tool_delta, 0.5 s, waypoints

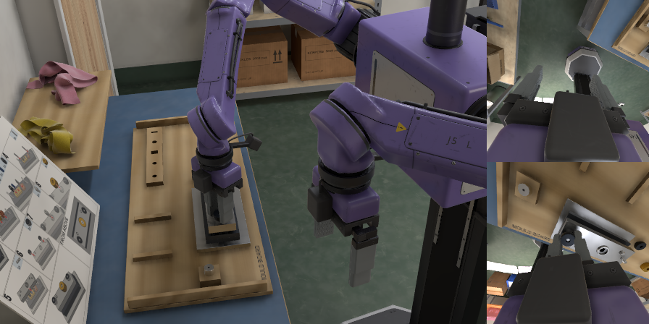R -84 745 904, 0 100 0, -70 0 72, 27. L 107 568 594, 0 100 0, -35 0 94, 94. Base. Camera 837, -3 57 82, 100 5 0

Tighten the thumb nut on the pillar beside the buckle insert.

R500500500500500636473 L500500500 B500500500
